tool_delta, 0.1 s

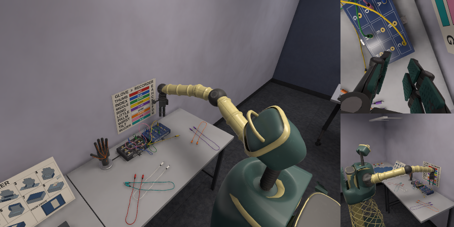R -44 968 1377, -2 100 -1, -6 1 100, 34. Base. Camera 1152, 2 58 82, 100 -3 0

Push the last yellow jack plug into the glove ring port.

R489489497500482492500 B500500500
